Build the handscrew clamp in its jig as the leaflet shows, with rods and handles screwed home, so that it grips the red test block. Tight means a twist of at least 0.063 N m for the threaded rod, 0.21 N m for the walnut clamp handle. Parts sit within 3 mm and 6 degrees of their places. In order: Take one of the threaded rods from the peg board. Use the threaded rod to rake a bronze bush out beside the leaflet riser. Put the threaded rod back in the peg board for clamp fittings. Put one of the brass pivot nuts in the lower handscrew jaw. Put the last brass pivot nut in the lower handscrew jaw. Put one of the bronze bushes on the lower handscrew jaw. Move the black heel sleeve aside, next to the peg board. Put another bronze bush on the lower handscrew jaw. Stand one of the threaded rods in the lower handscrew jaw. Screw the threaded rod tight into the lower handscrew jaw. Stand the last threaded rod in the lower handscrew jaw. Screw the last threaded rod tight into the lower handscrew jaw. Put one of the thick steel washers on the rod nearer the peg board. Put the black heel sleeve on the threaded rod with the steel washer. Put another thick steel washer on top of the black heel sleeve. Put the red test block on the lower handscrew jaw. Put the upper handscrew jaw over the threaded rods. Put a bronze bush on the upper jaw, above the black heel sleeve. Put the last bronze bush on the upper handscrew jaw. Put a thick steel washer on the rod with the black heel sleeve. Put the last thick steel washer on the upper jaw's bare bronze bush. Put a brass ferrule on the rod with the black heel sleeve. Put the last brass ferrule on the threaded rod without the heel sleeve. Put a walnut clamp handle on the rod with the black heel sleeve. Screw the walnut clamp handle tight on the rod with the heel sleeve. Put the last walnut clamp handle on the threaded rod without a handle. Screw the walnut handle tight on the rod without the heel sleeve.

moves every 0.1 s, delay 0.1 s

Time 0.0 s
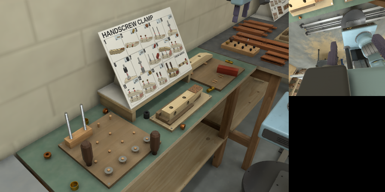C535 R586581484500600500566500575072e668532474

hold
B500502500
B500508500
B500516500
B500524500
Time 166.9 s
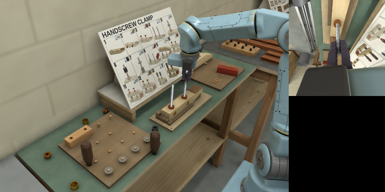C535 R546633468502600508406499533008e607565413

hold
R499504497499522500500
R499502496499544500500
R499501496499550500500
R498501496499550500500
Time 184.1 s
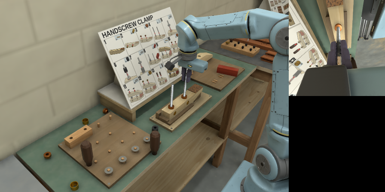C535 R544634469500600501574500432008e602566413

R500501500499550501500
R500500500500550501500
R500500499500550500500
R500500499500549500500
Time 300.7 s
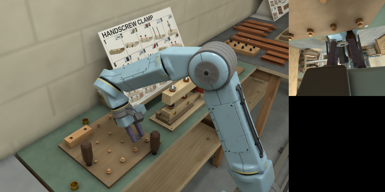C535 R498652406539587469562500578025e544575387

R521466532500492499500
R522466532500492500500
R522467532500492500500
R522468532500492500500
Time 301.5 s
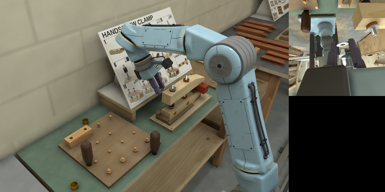C535 R518624435545587479542500591025e555572389

R527490540500492500500
R527495541500492500500
R528499542500492500500
R528500543500492500500
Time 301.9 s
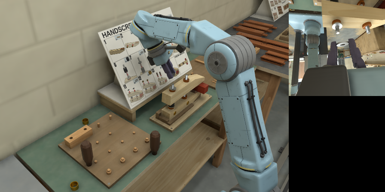C535 R530620453547587484531500595025e556574395

R527501542500492499500
R522506533500494499500e506507518
R515510522501496500500
R508507511
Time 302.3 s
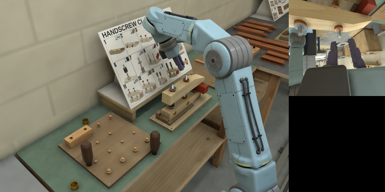C535 R542623470549586490521500598025e559578404

R501503503500499500500
hold
hold
R504502494
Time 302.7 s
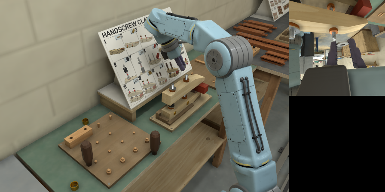C535 R542623470549586490520500598025e559578405

R507505488
R508505486
R507505488
R505505493
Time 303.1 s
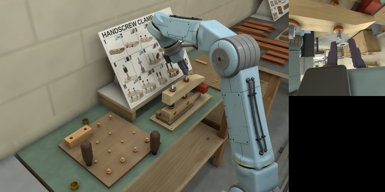C535 R545625466549586490520500598025e561575401

R501506497
R500508500
R500508500
R500506500
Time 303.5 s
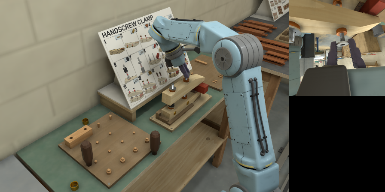C535 R546629464549586490520500598025e562574399

hold
R500500500
hold
hold
R500505500
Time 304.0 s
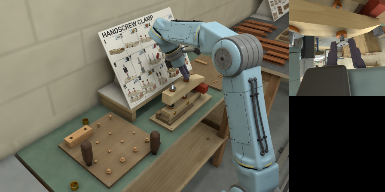C535 R545629464549586490520500598025e562574400

R500510500
R500511500
R500508500
R500504500
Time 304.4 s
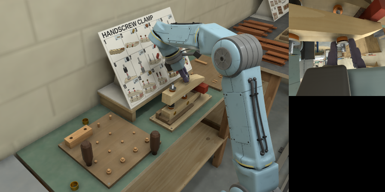C535 R546633465549586490520500598025e562575400

hold
hold
R500502499500500500514
R500502499500500500506
hold
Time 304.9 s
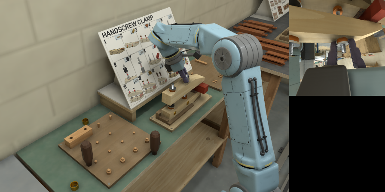C535 R546633465549586491520499598025e562575400

hold
R500501500500500500506
R500501498
R497493497499500500504
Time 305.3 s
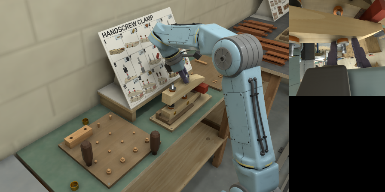C535 R545634464549586491520499598032e562575400

R492479496
R480476493
R465485488
R455496483501500501500
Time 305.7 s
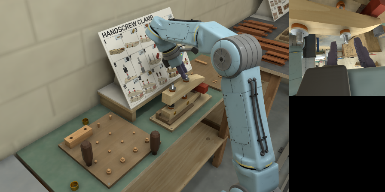C535 R541627462549586490520500598036e561574399

R452499478501502503500
R455500476502504505500
R458502476502506507500
R460502474503506509500
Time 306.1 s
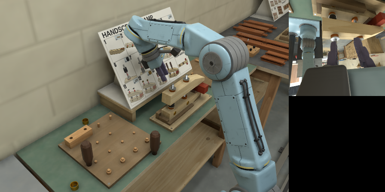C535 R521626454545589491523499597036e553576398

R459503473503507510500
R458503471503507509500
R458503472503507509500e494501495
R458503471503507509500
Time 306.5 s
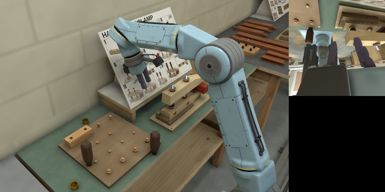C535 R500627440530595491534498594036e549576394

R459503472503507509500
R457504473503507510500
R459505477503506510500
R461509483504506509500
